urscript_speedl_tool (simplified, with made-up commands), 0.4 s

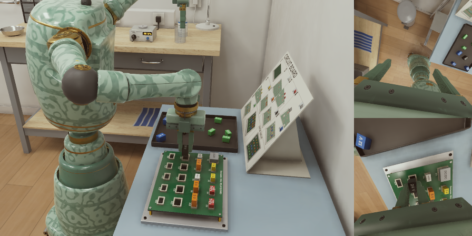R 28 580 877, 0 100 -1, 99 0 -13, 19. L 27 337 1475, 0 100 0, -4 0 -100, 110. Base. Camera 654, 0 48 88, 100 0 0

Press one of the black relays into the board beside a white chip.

right: speedl(in_tool([0.003, 0.002, 0.025, 0.00, 0.00, 0.00]), a=5)
right: rq_move(255)
left: speedl(in_tool([0.000, 0.000, 0.000, 0.00, 0.00, 0.00]), a=5)
left: rq_move(0)
set_base([0.000, 0.000, 0.000])
